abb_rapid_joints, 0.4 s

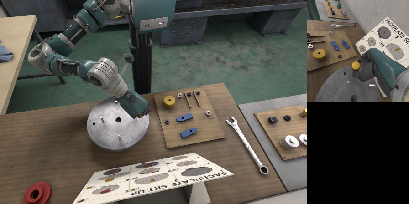R joints 45 60 -40 117 79 -70 13, 476 -150 155, -15 15 -98, 81 59 -3, 13, tips 14 26 124, 15 64 126, 7 45 62, -11 43 56, -22 42 50. Torso joints 748. Base. Camera 839 -230 734, -55 19 -82, 30 95 2
MoveAbsJ [45.1,60.4,-40.4,117.3,79.5,-70.1,13.5], vmax, fine, tool0;
g_MoveTo 13.3;
Set_thumb [14.0,26.3,124.5];
Set_index [14.9,64.4,125.7];
Set_middle [6.9,44.9,62.3];
Set_ring [-10.6,43.4,55.6];
Set_little [-22.2,42.1,50.4];
Set_torso [748.4];
Set_base [0.0,0.0,0.0];

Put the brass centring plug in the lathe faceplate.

MoveAbsJ [33.3,73.0,-31.8,108.4,106.6,-64.8,-2.3], vmax, fine, tool0;
g_MoveTo 0.4;
Set_thumb [16.3,47.4,118.4];
Set_index [18.6,42.2,117.9];
Set_middle [6.8,44.9,62.2];
Set_ring [-10.8,43.7,55.4];
Set_little [-21.8,42.0,50.4];
